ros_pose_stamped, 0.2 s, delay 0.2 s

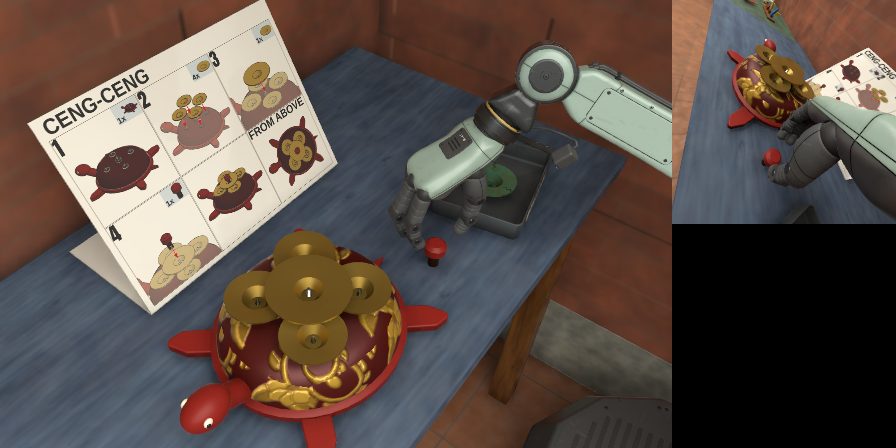R 514 142 74, 0 0 -100, 68 73 0, 47, tips 20 22 149, 30 88 150, 8 89 150, -14 48 80. Camera 298 768 741, 37 -60 -71, -85 -53 0
pose: {position: {x: 0.5141, y: 0.1421, z: 0.0737}, orientation: {x: -0.368, y: -0.930, z: -0.001, w: 0.002}}
gripper: {position: 0.0473}
thumb: {thumb_x: 0.0197, thumb_y: 0.0224, thumb_z: 0.1489}
index: {index_x: 0.0305, index_y: 0.0884, index_z: 0.1503}
middle: {middle_x: 0.0082, middle_y: 0.0892, middle_z: 0.1498}
ring: {ring_x: -0.0135, ring_y: 0.0484, ring_z: 0.0798}

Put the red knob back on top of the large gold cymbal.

pose: {position: {x: 0.5140, y: 0.1413, z: 0.0664}, orientation: {x: -0.368, y: -0.930, z: -0.001, w: 0.001}}
gripper: {position: 0.0464}
thumb: {thumb_x: 0.0197, thumb_y: 0.0231, thumb_z: 0.1490}
index: {index_x: 0.0305, index_y: 0.0887, index_z: 0.1498}
middle: {middle_x: 0.0082, middle_y: 0.0887, middle_z: 0.1498}
ring: {ring_x: -0.0130, ring_y: 0.0484, ring_z: 0.0802}
